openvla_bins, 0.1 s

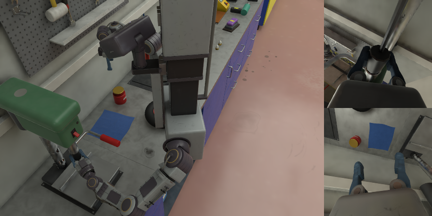R -278 -239 1412, 4 69 72, 6 72 -70, 72. L -423 232 1297, -62 -67 40, -78 47 -42, 34. Base. Camera 2245, -4 -69 -72

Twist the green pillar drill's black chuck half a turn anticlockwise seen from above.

128 128 128 128 128 128 255 128 128 128 128 118 117 0 128 128 128
